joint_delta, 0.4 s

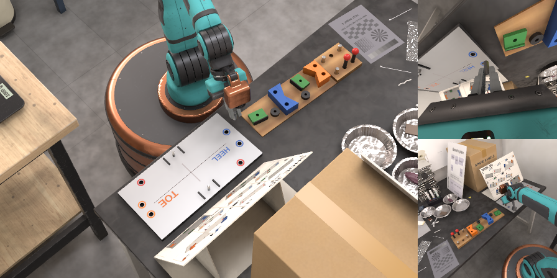R joints 37 -29 135 2 42 -3, 392 -239 87, 45 -30 -84, 57 82 1, 10. Camera 861 -1051 1528, -29 42 -86, 85 52 -4

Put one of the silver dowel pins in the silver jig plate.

R535520523478457527490
